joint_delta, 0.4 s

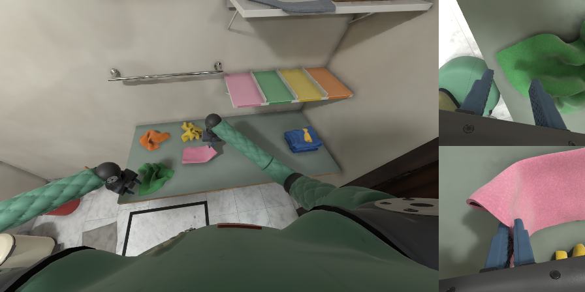R joints 25 20 -43 104 36 -102 51, 665 -36 854, 1 10 -99, 5 99 10, 6. L joints 16 74 -55 127 52 -67 -68, 460 387 848, 5 -6 -100, 85 -53 7, 46. Torso joints 854. Base. Head -9 54. Camera 131 -6 1603, 57 -9 -82, -15 -99 0

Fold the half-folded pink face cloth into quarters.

R535458464483468440533498 L500500500501499499501500 B500500500 E500499
